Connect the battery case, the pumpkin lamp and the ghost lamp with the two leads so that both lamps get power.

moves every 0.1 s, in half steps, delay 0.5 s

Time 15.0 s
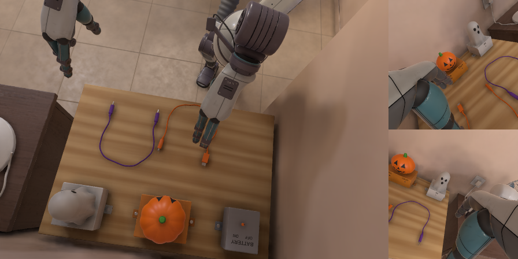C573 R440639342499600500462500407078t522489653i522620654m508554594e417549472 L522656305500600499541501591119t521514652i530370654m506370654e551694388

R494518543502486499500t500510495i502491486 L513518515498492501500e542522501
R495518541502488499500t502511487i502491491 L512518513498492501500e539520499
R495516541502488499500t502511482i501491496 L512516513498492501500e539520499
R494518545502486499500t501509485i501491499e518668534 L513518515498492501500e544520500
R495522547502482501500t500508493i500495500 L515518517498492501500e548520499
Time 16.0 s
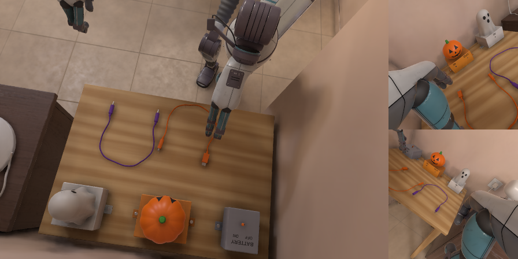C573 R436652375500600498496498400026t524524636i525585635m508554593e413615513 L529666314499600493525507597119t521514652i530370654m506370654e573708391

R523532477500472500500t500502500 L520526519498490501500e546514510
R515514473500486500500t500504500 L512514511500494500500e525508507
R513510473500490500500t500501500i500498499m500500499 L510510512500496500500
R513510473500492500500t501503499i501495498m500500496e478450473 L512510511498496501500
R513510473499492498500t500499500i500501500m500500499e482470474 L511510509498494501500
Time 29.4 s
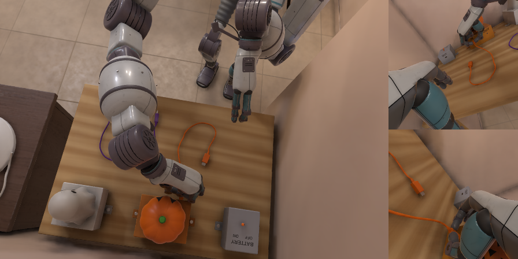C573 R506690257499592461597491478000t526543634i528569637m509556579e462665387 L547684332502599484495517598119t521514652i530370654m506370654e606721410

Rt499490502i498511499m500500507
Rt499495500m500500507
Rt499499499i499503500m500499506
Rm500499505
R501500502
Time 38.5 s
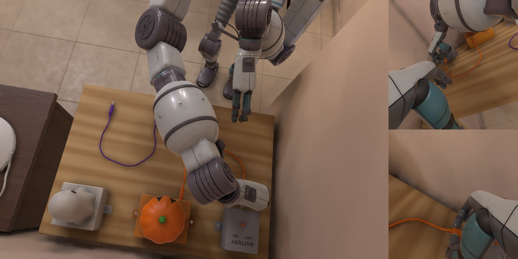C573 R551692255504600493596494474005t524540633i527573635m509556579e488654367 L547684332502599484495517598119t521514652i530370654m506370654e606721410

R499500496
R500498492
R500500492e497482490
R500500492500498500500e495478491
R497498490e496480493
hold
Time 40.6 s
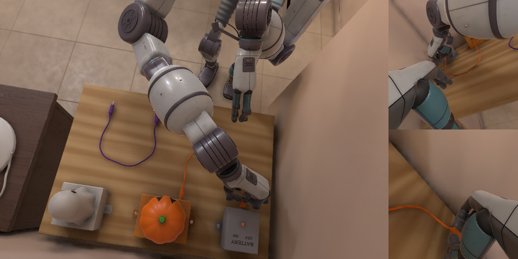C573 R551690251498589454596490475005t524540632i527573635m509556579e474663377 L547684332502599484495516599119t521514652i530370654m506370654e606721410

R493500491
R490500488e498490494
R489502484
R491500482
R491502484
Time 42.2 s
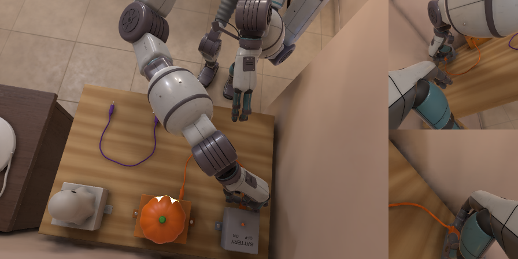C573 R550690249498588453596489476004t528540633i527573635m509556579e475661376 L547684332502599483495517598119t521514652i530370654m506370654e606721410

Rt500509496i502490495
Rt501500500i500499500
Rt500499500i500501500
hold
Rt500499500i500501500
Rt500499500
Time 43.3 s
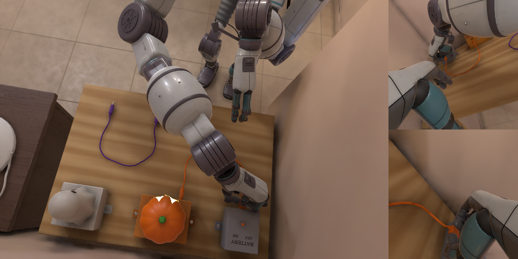C573 R549690249498588453596489475007t527539633i527576636m509556579e475661377 L547684332502599484495516598119t521514652i530370654m506370654e606721410

R501500502m500498508
R501490510m500499508
R503472524m500501505
R494458539502508499500m500501500
R475454553504526499500
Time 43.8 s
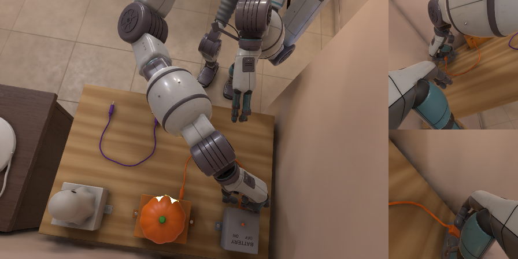C573 R549690249498588453596489475014t526534633i526582635m509555586e475661377 L547684332502599484495517598119t521514652i530370654m506370654e606721410

R452464557508544498500m500500498
R436478553509558495500
R427490552509566495500
R425494552509570495500
R425496552509572493500
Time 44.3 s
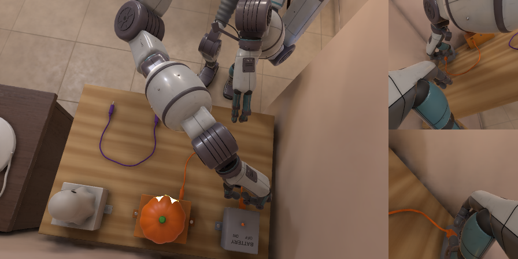C573 R549685254497589454596489473011t524536633i526581635m509554595e471661379 L547684332502599484495516599119t521514652i530370654m506370654e606721410

R423498551509572493500
R421502551506570492500
R421504551506570492500 L500500500
R423508551506570492500
R425508550504572493500e502522520
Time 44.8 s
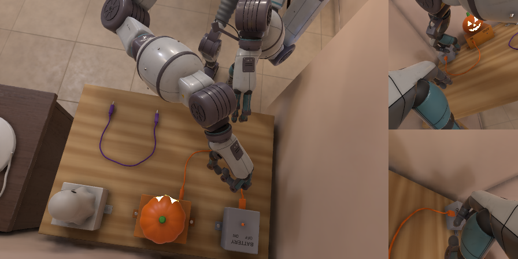C573 R532680269479592467569490428011t524536633i526581635m509554593e460667391 L547684332502599484495516599119t521514652i530370654m506370654e606721410

R425512552502572493500
R423512553502570493500
R424514555502570491500
R424512555500572492500
R438510545499560496500e506514513
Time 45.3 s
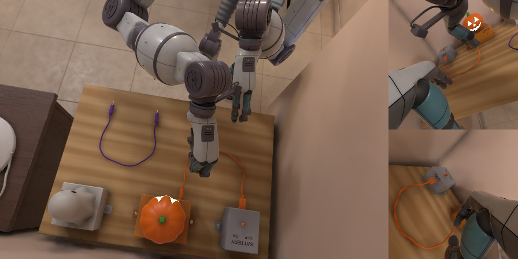C573 R509681285475596490504490401011t524536633i526581635m509554593e458677402 L547684332502599484495516599119t521514652i530370654m506370654e606721410

R460508528500538500500
R475506515502522499500
R483506513502516499500
R484504511500516500500e494494500
R484504511500516500500e470474498
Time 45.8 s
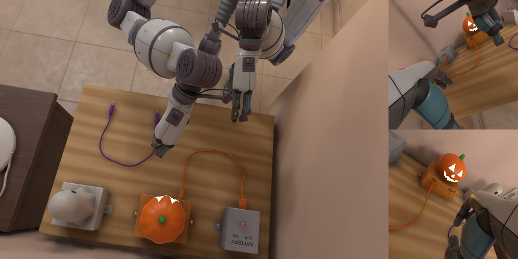C573 R491683299482598502448492415011t524536633i526581635m509554593e459683407 L547684332502599484495516599119t521514652i530370654m506370654e606721410

R486500508499516498500e442444494
R488498508499514498500e407398487
R478502517499520498500e391366489
R462506527499532496500e401366497
R455506533498540492500e421372500
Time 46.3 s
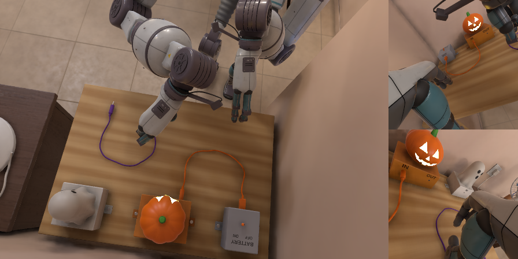C573 R483685305484599505429492430011t524536633i526581635m509554593e459684409 L547684332502599484495516599119t521514652i530370654m506370654e606721410

R452506534496544493500e435378500
R441506542494552493500e441374504
R431508549492562494500e450378508
R427508552492566494500e462394511
R433508548493564496500e472418512
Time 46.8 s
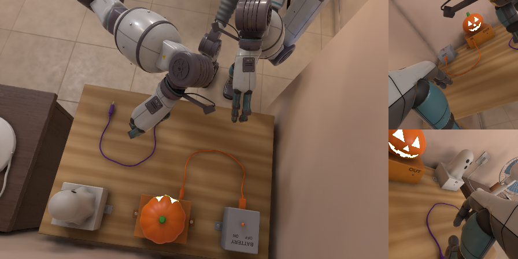C573 R477686310486599506414491449011t524536633i526581635m509554593e434652408 L547684332502599484495517598119t521514652i530370654m506370654e606721410

R447508540495552497500e482446511
R460504528498540499500e490464507
R478504517499524498500e496480501
hold
R500500500
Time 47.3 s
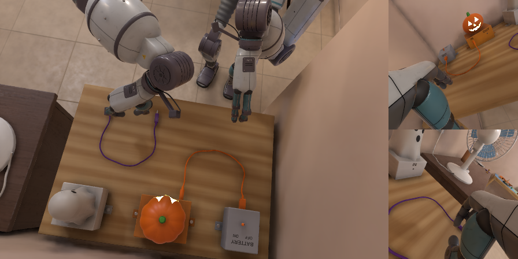C573 R461688322493600502400493499011t524536633i526581635m509554593e421625411 L547684332502599484495517598119t521514652i530370654m506370654e606721410

hold
hold
hold
R487510497e499486498
R475520493e498474499
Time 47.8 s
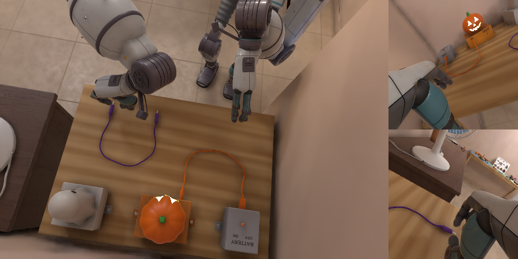C573 R454689327495600501403495524011t524536633i526581635m509554593e420620412 L547684332502599484495516598119t521514652i530370654m506370654e606721410

R469526492e499470496
R473528493500502500500e499472496
R482530497e501488496
R491530498e501504498
R498528499e503514497
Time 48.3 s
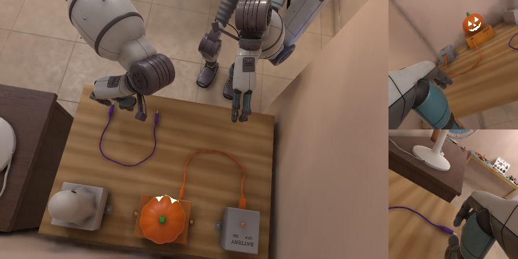C573 R451691326495600502403494524011t524536633i526581635m509554593e420617412 L547684332502599484495517598119t521514652i530370654m506370654e606721410

R499520498e503512497
R502512499e500502500
hold
hold
Rt500499501
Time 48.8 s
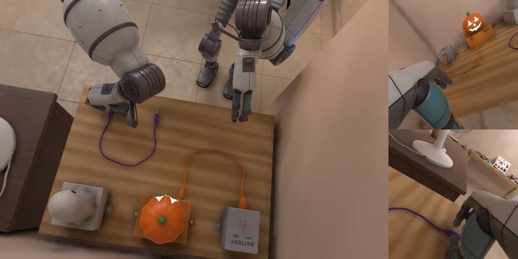C573 R447699326495600502403494524011t524536633i526581635m509554593e420615411 L547684332502599484495517598119t521514652i530370654m506370654e606721410

Rt500500501i500498500
Rt500503501i501495500
hold
Rt500503500i501495500
Rt500502500i500495500
Rt500502500i500495500
Rt500503500i500495500
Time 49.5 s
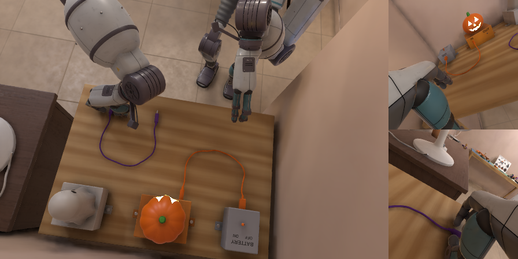C573 R447700325495600501403495524010t524537633i526580635m509554593e420615410 L547684332502599484495517598119t521514652i530370654m506370654e606721410

Rt500503500i501495500
Rt500500501i500501500
Rt500504498i500497498m500500498
Rt501509496i502492495m500499496
Rt501512494i502488493
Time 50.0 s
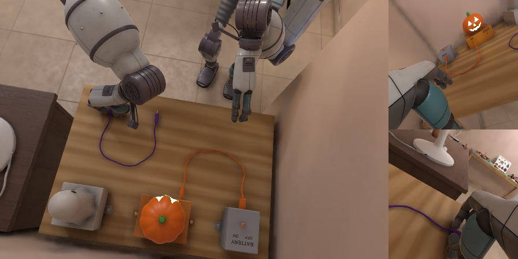C573 R447700325495600501403495524002t524540633i527572635m509554593e420615410 L547684332502599484495517598119t521514652i530370654m506370654e606721410

Ri502489494m500500496
Rt501512495i502488494m500500496
R500500500m500500496
R500498500m500500496
R500494500t502511495m500500496
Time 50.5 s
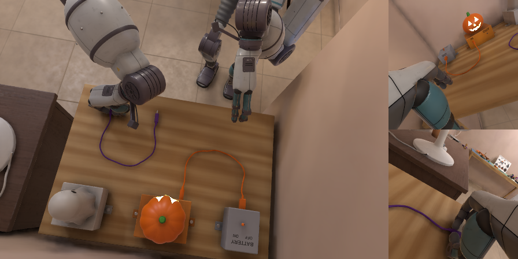C573 R447700325495600501403495524000t524543632i528569634m509554591e420615410 L547684332502599484495517598119t521514652i530370654m506370654e606721410

R500488500
R500482500500496500500m500500497
R497482497499484498500
R496484493499468496500m500501498
R495482489500452494500
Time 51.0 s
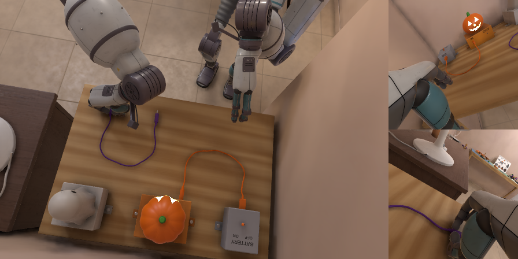C573 R447700325495600502403494524000t524544632i527569635m509554585e420615410 L547684332502599484495517598119t521514652i530370654m506370654e606721410

R494478485502442491500m500502498e474466547
R493476483502436491500e474468553
R495474483502432491500e475474557
R495476483502432491500e475478559
R495480481504432491500e478478554
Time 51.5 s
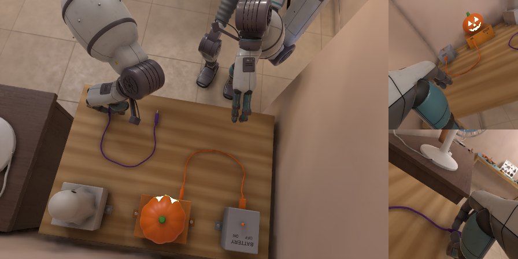C573 R447696325496600501401496513000t524544632i527569635m509554580e418613413 L547684332502599484495516599119t521514652i530370654m506370654e606721410

R493486477504432491500e485484542
R494492471504432493500e488492537
R495498468504432493500e492492523
R495502468507430494500e496492514
R495502468507430494500e500496500
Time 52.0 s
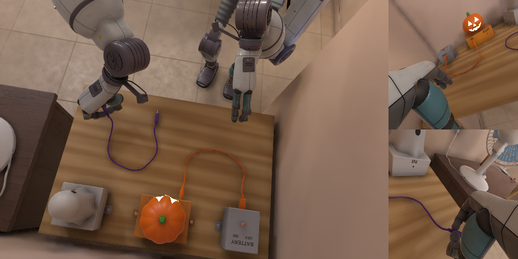C573 R445690320502600504413504451000t524544632i527569635m509556578e411604428 L547684332502599484495516599119t521514652i530370654m506370654e606721410

R495500466507432496500e502496493
R495504468508432498500e507500479
R497502466506432498500e509502474
R497502466506432498500e513506465
R497504468508434500500
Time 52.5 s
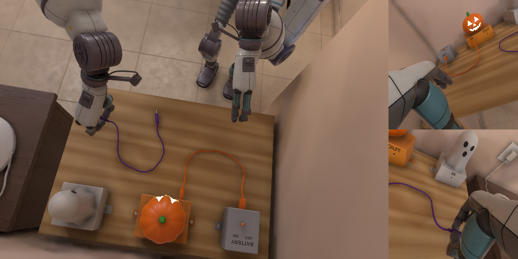C573 R444689312502599513459513410000t524544632i527569635m509556578e410602432 L547684332502599484495517598119t521514652i530370654m506370654e607721410

R500504469509432502500
R500502469507432504500
R498502470505432505500e526518447
R500502469506432507500e531516441
R500500469506432507500e535514440
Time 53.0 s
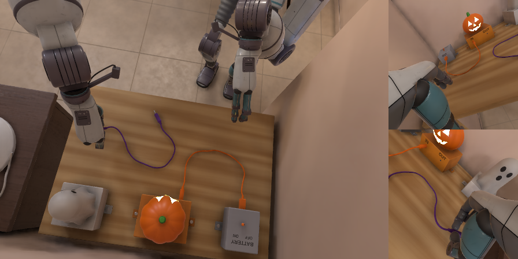C573 R443689304493598518513519403000t524544632i527569635m509556578e412602426 L547684332502599483495517598119t521514652i530370654m506370654e606721410

R500504471506434507500e538514437
R498502465502438508500e539510439
R499504459502444508500
R495506445502462508500
R492506436501482504500
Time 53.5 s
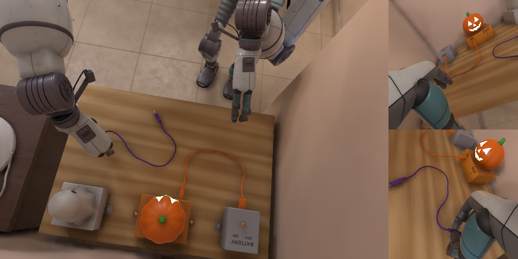C573 R442690296478596516566526430000t524544632i527569635m509556578e418607412 L547684332502599483495517598119t521514652i530370654m506370654e606721410

R492508442501494504500
R493504454
R495500476
R498500492
hold
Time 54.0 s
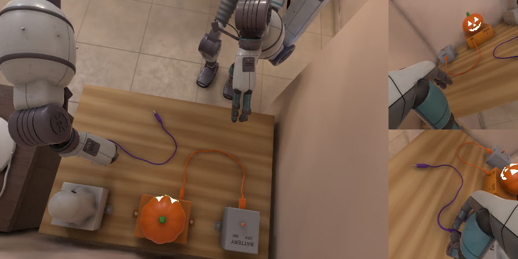C573 R441691283467594504591533473000t524544632i527569635m509556578e433612392 L547684332502599483495517598119t521514652i530370654m506370654e606721410

hold
R498500494t502510496
R497500488t502509497i502490494
R496500487t502508497i502491495
R497500490502500499500e517496485
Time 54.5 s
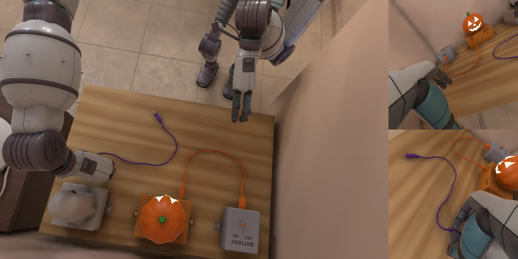C573 R440692276466594504591534474000t524544632i527569635m509556578e439613385 L547684332502599484495517598119t521514652i530370654m506370654e606721410

Rt502507497i502492495
Rt502507498
Ri501492496
hold
R499500498t501507497
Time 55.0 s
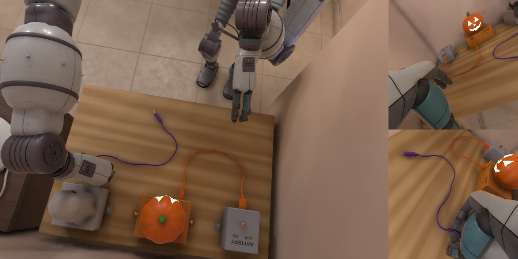C573 R439692274466594504591534474000t524544632i527569635m509556578e441614383 L547684332502599484495517598119t521514652i530370654m506370654e606721410

R499500496
R498500494
R500498494t501506497
R500498492
R499500490
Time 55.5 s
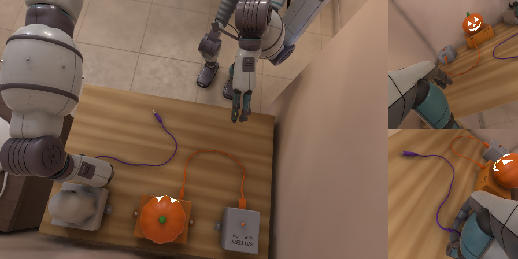C573 R439692273466594504591534475000t525543633i527569635m509556578e442613382 L547684332502599484495517598119t521514652i530370654m506370654e606721410

R499500490
hold
R498500492
hold
hold
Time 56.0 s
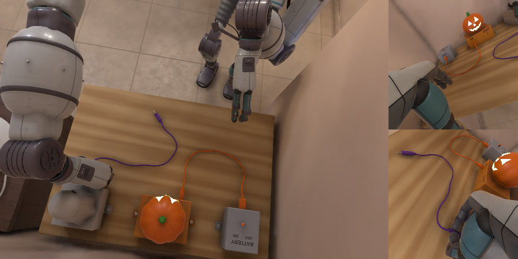C573 R439692272466594505591534475000t525543633i527568635m509556578e444614380 L547684332502599484495517598119t521514652i530370654m506370654e606721410

R499500502
R500500508
R501502510
R503504510
R502504506
